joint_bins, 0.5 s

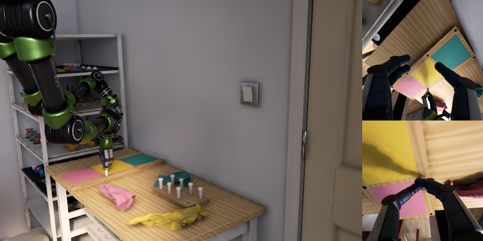R joints -38 14 76 34 -68 122, 446 141 848, -3 -1 -100, 0 -100 1, 0, tips 0 -11 145, 12 -6 140, -12 14 146. L joints 24 23 87 -143 92 -62, 602 382 983, 0 0 -100, 70 -71 0, 50, tips 0 34 145, 12 -33 146, -12 -33 146. Torso joints 721. Base. Camera -204 -1303 1383, 59 78 -21, 80 -60 -3

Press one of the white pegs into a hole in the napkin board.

128 129 124 129 131 126 0 128 127 129 128 129 129 128 128 129 128 128 127 128 128 128 101 128 128 128 128 128 128 128 128 128 128 128 128 128
